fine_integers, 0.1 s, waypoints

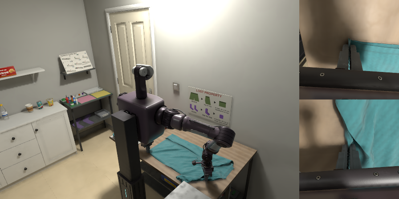R 281 -353 16, 0 0 -100, 70 71 0, 3. L 232 188 15, -1 -4 -100, 100 -1 0, 2. Base. Camera -697 -884 1100, 63 68 -39, 71 -70 -7
28075,-35342,1556,11905,29050,30,274,23151,18821,1472,22179,21919,-471,233,0,0,0

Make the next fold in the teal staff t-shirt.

27260,-36429,3530,10734,29558,-17,0,23052,18917,1634,22175,21945,-504,0,-45,-4,-1
